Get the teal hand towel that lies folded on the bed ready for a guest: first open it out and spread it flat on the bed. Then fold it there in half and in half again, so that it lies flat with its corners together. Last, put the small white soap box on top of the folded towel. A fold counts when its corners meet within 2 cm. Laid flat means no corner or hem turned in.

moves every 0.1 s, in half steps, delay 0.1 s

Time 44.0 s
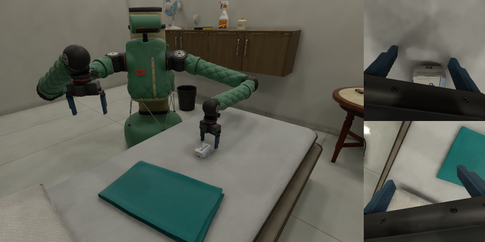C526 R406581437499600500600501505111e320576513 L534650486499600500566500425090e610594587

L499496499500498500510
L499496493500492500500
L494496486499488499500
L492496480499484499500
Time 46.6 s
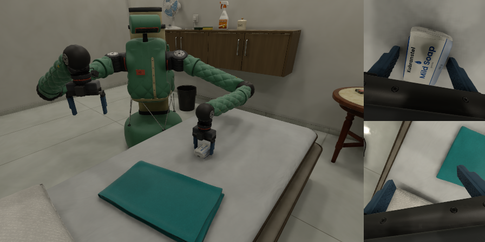C526 R406581437499600500600501505111e320576513 L525650470499600500581501441084e600599572

hold
L499496501499500499496
hold
L500496500500500500496
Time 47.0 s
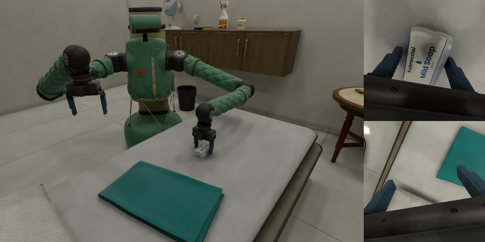C526 R406581437499600500600501505111e320576513 L525650470500600499581500441076e600599572

hold
L499498501500500500496
hold
L499496501500500500496
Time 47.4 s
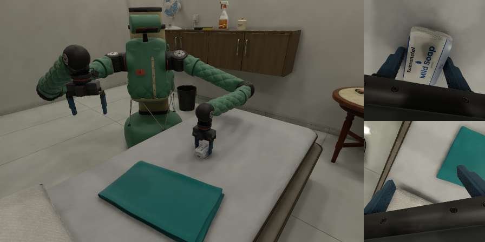C526 R406581437499600500600501505111e320576513 L525650470500600500581500441068e600599572

hold
L499496501500500500496
hold
L500496500500500500496
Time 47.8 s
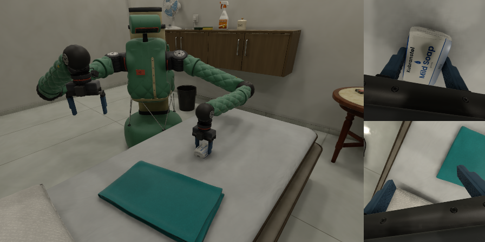C526 R406581437499600500600501505111e320576513 L525650470499600500581500441062e600599572

hold
L499496501500500500496
hold
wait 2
L501488501e499494496
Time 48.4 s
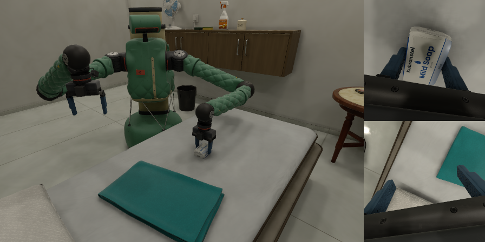C526 R406581437499600500600501505111e320576513 L525650470499600500581500441061e600599572

L504480504499498499500
L510466507
L516456513500498500500
L523446517
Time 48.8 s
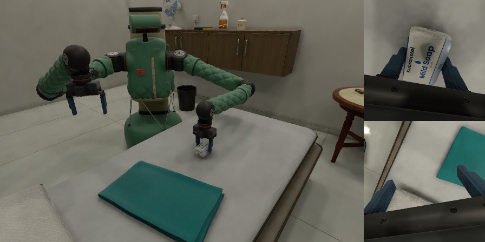C526 R406581437499600500600501505111e320576513 L526647471500600499581500442061e601597572

L533446521500496500500
L548454528500492500500
L559468534500488500500
L565476540500488500500
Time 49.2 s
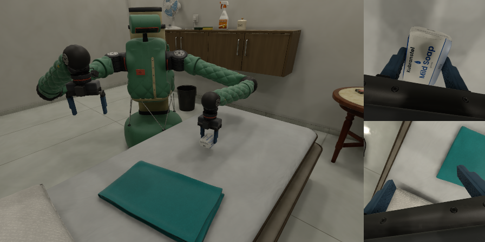C526 R406581437499600500600501505111e320576513 L534637475500600499583500444061e606592578

L566480541500490500500
L566484541500490500500
L568486542500490500500
L566490541500490500500
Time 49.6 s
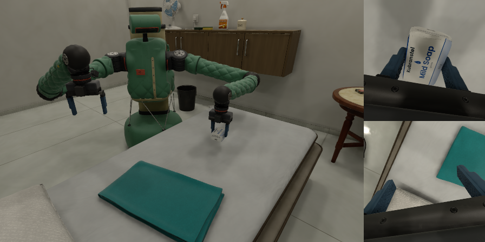C526 R406581437499600500600501505111e320576513 L549633484499600499588500452061e614588592

L565490540501490499500e524476552
L565490540501492499500
L568488540500492500500
L566490541500492500500
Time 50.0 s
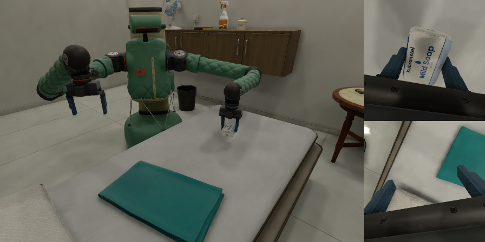C526 R406581437499600500600501505111e320576513 L563632493500600499591500458061e620582605

L564492541500492500500
L565492540500490500500
L566492538500490500500
L566492538501490499500
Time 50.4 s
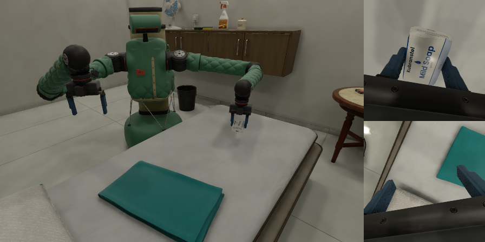C526 R406581437499600500600501505111e320576513 L578631502499600499593500464061e624577619

L568492537500490500500
L566496538500490500500
L568500542500492500500
L566500541500492500500
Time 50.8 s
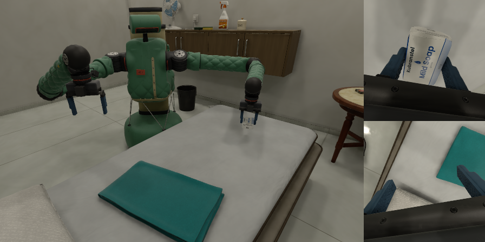C526 R406581437499600500600501505111e320576513 L593630510499600499596500471061e626571632

L565498540500492500500
L564500541500490497500
L564502544500490497500
L566502544500492500500
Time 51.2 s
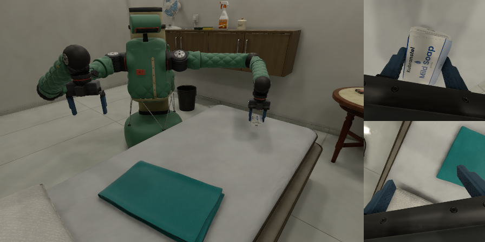C526 R406581437499600500600501505111e320576513 L607631519500600499597500478061e627565643

L568504542500492500500
L569506544500490500500
L566508541500490500500
L564510538500490500500
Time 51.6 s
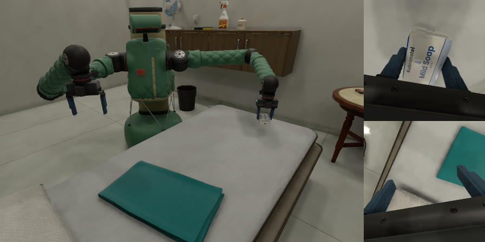C526 R406581437499600500600501505111e320576513 L620633527500600500599500483061e627558653

L562514537499490499500
L564516538499490499500e499496518
L561516538500490500500
L554524531500490500500
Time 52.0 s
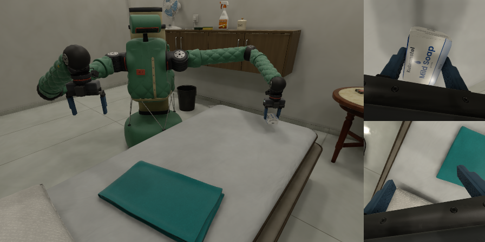C526 R406581437499600500600501505111e320576513 L636637536500600499600500492061e626554660

L547536527501492499500
L527540516
L514538508
L508530506
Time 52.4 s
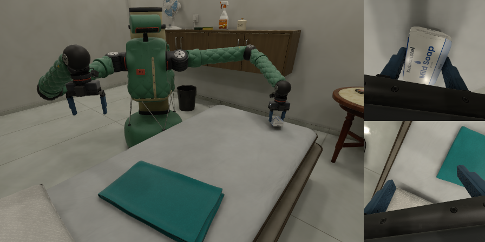C526 R406581437499600500600501505111e320576513 L646644541500600500600500497061e626554661

L506520506
L503506503
hold
hold
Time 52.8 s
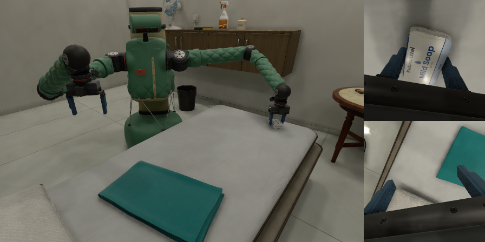C526 R406581437499600500600501505111e320576513 L648650542500600500600500497061e626554660

L499500501500500500539
hold
hold
L499496501
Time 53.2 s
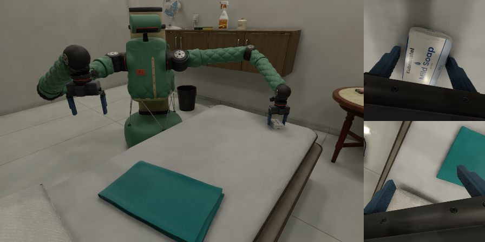C526 R406581437499600500600501505111e320576513 L648651542500600500600500497093e626554660

hold
hold
hold
hold
L499482501
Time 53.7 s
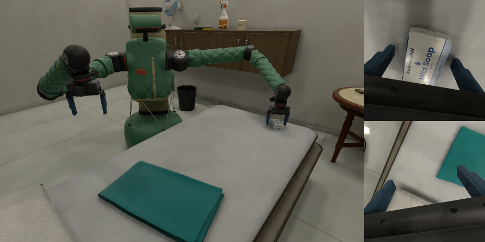C526 R406581437499600500600501505111e320576513 L648651543500600500600500497100e626554660

L500466503
L501450501
L500438500
L501426499
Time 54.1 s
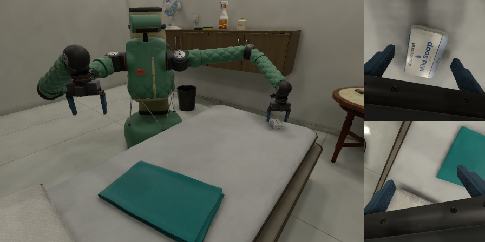C526 R406581437499600500600501505111e320576513 L648643543500600500600500497100e626553662

L500420497
L490422493
L480426489
L472434483
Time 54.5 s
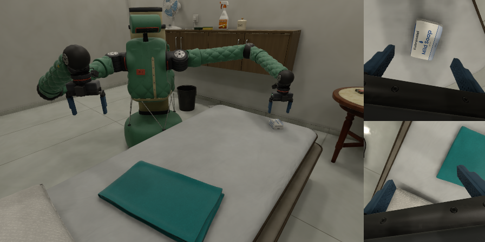C526 R406581437499600500600501505111e320576513 L647627541500600499600500497100e625551664

L469444480
L473458484
L480468489
L489482494
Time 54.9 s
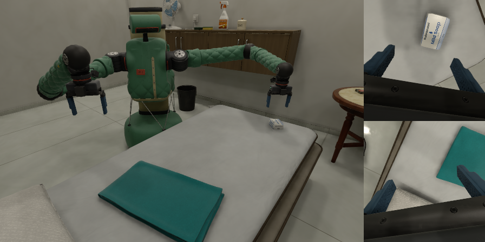C526 R406581437499600500600501505111e320576513 L641617538500600500600500497100e625551663

hold
L499496501
hold
R500500500500500500465
R506508497499502499500e501492499
R513518496499506499500e499480499
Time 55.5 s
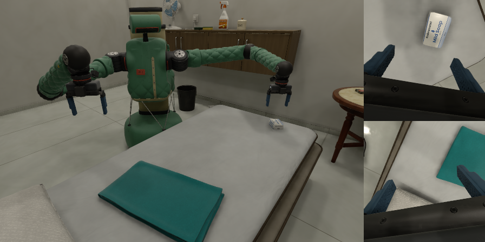C526 R407581437499600500600500505108e320576513 L640616537500600500600500497100e626552663

R518530493500510497500e499474499
R525542489499514496500e504472496
R528552486499518496500e506480497
R531558486499518496500
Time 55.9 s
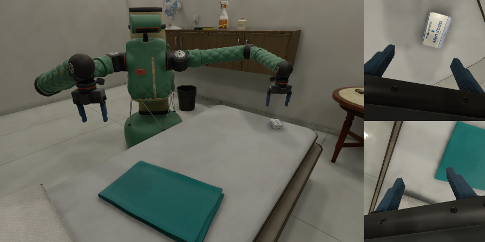C526 R412590434501600499600499496076e319571513 L640616537500600500600500497100e626552663

R533558484499518496500
R534558483499518493500
R534558483499518493500
R530556482497518494500
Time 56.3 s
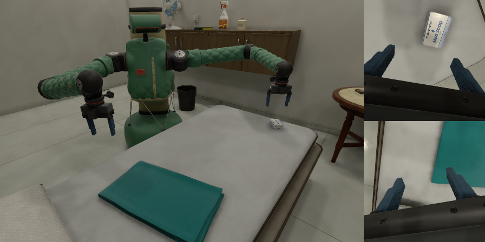C526 R419603431505600499598495482076e323575512 L640616537500600500600500497100e626552662

R533556482499518496500e534530492
R535556482499518496500e537528492
R534556480499520496500e537532492 Le504510493
R533556484497518494500
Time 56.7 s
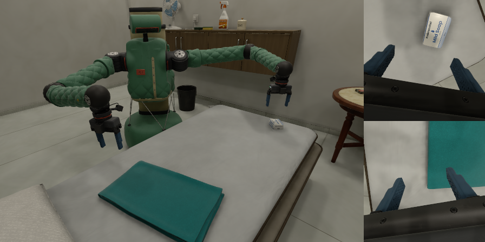C526 R426615427507600497595492471076e328581511 L640616537500600500600500497100e626552663

R533558484496518496500
R533558484497518497500
R530552484499516496500 L499496501
R524546484499516496500e537542500
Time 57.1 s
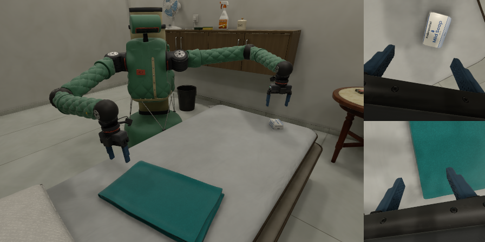C526 R434629422510599495589489456076e335588510 L640616537500600500600500497100e626552663

R520534489499512496500
R516524493497508497500
R507510496
hold
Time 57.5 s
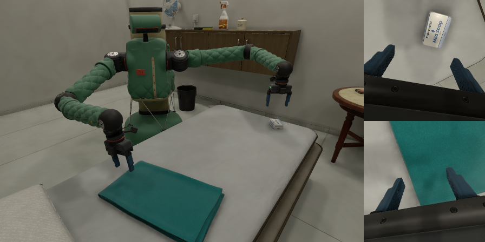C526 R438637420512599493585486450076e340594510 L640616537500600500600500497100e626552663

R500496500500500500500
hold
R499498501
R497502500
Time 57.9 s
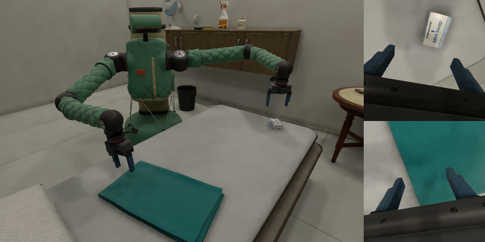C526 R438637420511599493585487449076e340595510 L640616537500600500600500497100e626552663

R497506500
R500512500
R500518500
R500524500
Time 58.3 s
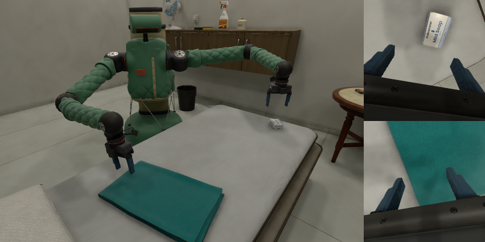C526 R438640420511599493585487449076e340596510 L640616537500600500600500497100e626552663

R500526500
R501528501
R501528501
R500524500
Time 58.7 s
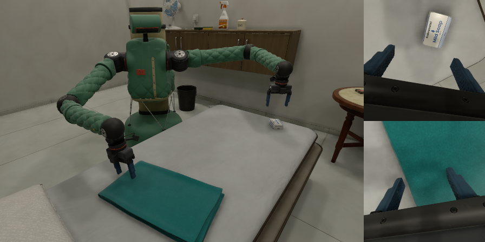C526 R438645420511599493585487449076e341599511 L640616537500600500600500497100e626552663

R497522500
R497516500
R497510500
R497504500
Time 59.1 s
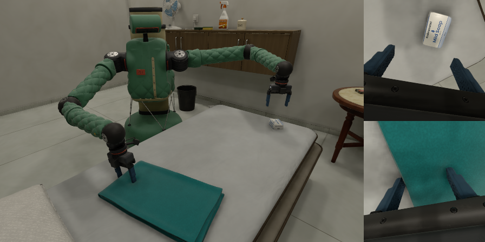C526 R438651419512599493585486450076e342601511 L640616537500600500600500497100e626552663

hold
hold
R499498501500500500497
hold
R499500501
